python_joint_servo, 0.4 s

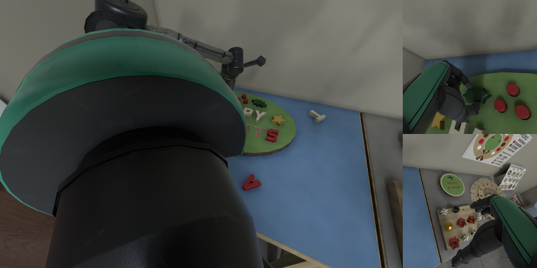R joints 119 14 -78 99 -101 100 -98, 426 67 381, 0 0 -100, 100 0 0, 96, tips 15 -12 123, 21 106 124, 4 106 125, -13 107 122, -28 104 102. L joints 46 100 -69 99 52 -65 103, 339 651 43, -1 1 -100, -10 -100 -1, 18, tips 15 -24 123, 15 -70 125, 7 -45 63, -10 -43 56, -22 -42 51. Torso joints 287. Base. Head 71 47. Camera 61 76 499, 16 64 -75, 94 -33 -8
right.servo_j([2.074, 0.250, -1.367, 1.729, -1.762, 1.749, -1.704])
right.gripper.move(0.096)
right.move_thumb(0.015, -0.012, 0.123)
right.move_index(0.021, 0.106, 0.124)
right.move_middle(0.004, 0.106, 0.125)
right.move_ring(-0.013, 0.107, 0.122)
right.move_little(-0.028, 0.104, 0.102)
left.servo_j([0.805, 1.745, -1.212, 1.723, 0.905, -1.126, 1.799])
left.gripper.move(0.018)
left.move_thumb(0.015, -0.024, 0.123)
left.move_index(0.015, -0.070, 0.125)
left.move_middle(0.007, -0.045, 0.063)
left.move_ring(-0.010, -0.043, 0.056)
left.move_little(-0.022, -0.042, 0.051)
torso.move(0.287)
base.move(0.000, 0.000, 0.000)
head.move(1.239, 0.822)

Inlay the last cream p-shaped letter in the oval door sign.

right.servo_j([2.075, 0.250, -1.367, 1.730, -1.762, 1.749, -1.703])
left.servo_j([0.808, 1.950, -1.259, 1.849, 0.990, -1.094, 1.854])
left.gripper.move(0.019)
left.move_thumb(0.014, -0.023, 0.124)
left.move_index(0.015, -0.071, 0.126)
left.move_middle(0.007, -0.043, 0.072)
left.move_ring(-0.010, -0.041, 0.062)
left.move_little(-0.022, -0.040, 0.055)
